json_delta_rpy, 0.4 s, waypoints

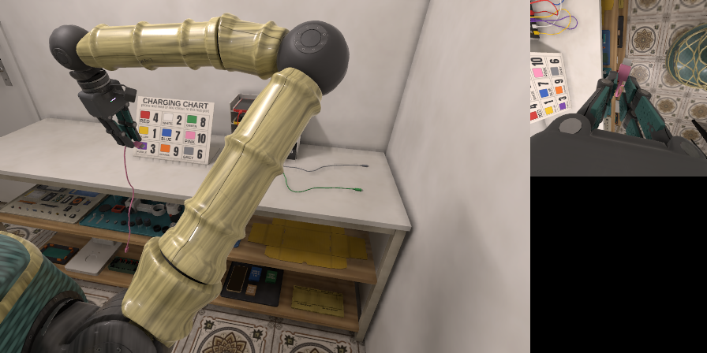R 542 -101 1072, 23 -15 -96, -83 49 -28, 15. Base. Camera -166 -395 1392, 84 -9 -54, -9 -100 3

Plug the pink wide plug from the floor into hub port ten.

{"arm": {"position": {"x": -15.6, "y": -108.5, "z": 93.0}, "rotation": {"roll": -2.9, "pitch": -4.9, "yaw": 14.8}, "grip": 0.05}}
